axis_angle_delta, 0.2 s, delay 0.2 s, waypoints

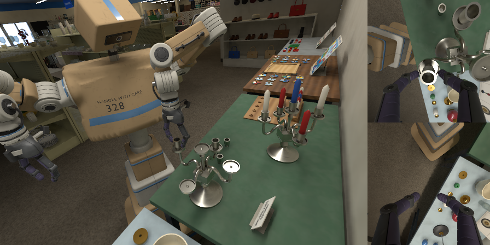R 288 -326 261, 0 0 -100, 62 78 1, 36, tips 0 -27 146, 0 26 146. L 327 97 228, 0 0 -100, 93 37 0, 40, tips 0 28 146, 0 -28 147. Base. Camera 833 -77 637, -78 33 -53, 45 88 -12

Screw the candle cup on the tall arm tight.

right position: 0.0 -0.1 0.0; rotation: -0.47 0.77 -0.43 0.3; index: 0.0 0.1 0.0
left position: -0.1 0.0 0.0; rotation: 0.00 0.00 1.00 26.0; gripper: 3.9; thumb: 0.0 0.0 0.0; index: 0.0 0.0 0.0
base: 0.0 0.0 0.0
